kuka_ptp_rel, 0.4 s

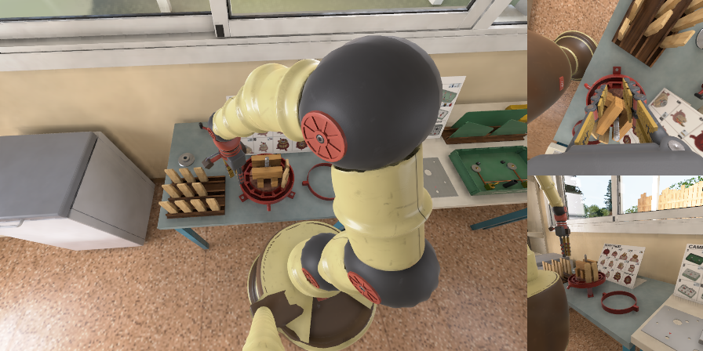R joints -17 -8 35 113 -1 41 93, 419 115 1002, 0 -2 -100, 96 27 -1, 32. Torso joints 234. Base. Camera 35 168 1706, 44 -18 -88, -38 -93 0

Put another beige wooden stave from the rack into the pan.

PTP_REL {A1 -10.09, A2 4.96, A3 1.17, A4 -3.89, A5 0.44, A6 -2.45, A7 30.88}
